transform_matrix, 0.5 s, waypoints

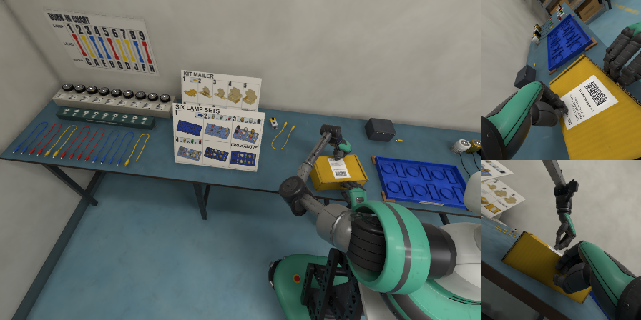R 399 59 849, 77 14 -62, 62 10 78, 7, tips 15 32 124, 21 56 123, 4 52 122, -12 59 120, -28 64 109. L 537 88 892, 5 1 -100, -21 98 0, 0, tips 12 -50 121, 21 -48 125, 2 -52 126, -12 -51 122, -28 -53 109. Base. Camera -142 527 1746, 58 2 -82, 10 -99 5
right matrix: -0.178 0.615 0.768 0.399 0.984 0.105 0.144 0.059 0.008 0.781 -0.624 0.849; gripper: 0.007; thumb: 0.015 0.032 0.124; index: 0.021 0.056 0.123; middle: 0.004 0.052 0.122; ring: -0.012 0.059 0.120; little: -0.028 0.064 0.109
left matrix: -0.977 -0.207 0.054 0.537 -0.207 0.978 0.009 0.088 -0.055 -0.002 -0.998 0.892; gripper: 0.000; thumb: 0.012 -0.050 0.121; index: 0.021 -0.048 0.125; middle: 0.002 -0.052 0.126; ring: -0.012 -0.051 0.122; little: -0.028 -0.053 0.109
base: 0.000 0.000 0.000

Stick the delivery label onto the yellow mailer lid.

right matrix: -0.178 0.616 0.767 0.401 0.984 0.106 0.144 0.059 0.007 0.780 -0.625 0.849; gripper: 0.024; index: 0.021 0.063 0.125; middle: 0.004 0.077 0.130; ring: -0.013 0.063 0.122; little: -0.027 0.064 0.109
left matrix: -0.977 -0.206 0.049 0.540 -0.206 0.979 0.009 0.088 -0.050 -0.002 -0.999 0.892; thumb: 0.015 -0.039 0.125; index: 0.021 -0.054 0.126; middle: 0.004 -0.054 0.125; ring: -0.012 -0.054 0.122; little: -0.028 -0.057 0.109
